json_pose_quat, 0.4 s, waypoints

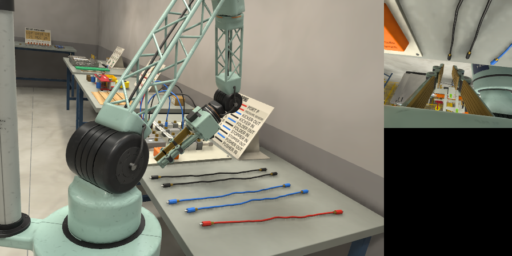R 439 -93 82, -29 65 -70, -91 -41 0, 30. Base. Camera -617 -176 534, 96 -1 -29, 3 -99 13
{"arm": {"position": [0.439, -0.093, 0.082], "rotation": [0.208, -0.775, 0.501, 0.323], "gripper": 0.030}, "base": [0.000, 0.000, 0.000]}

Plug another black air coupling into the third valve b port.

{"arm": {"position": [0.431, -0.078, 0.031], "rotation": [0.204, -0.778, 0.505, 0.314]}}
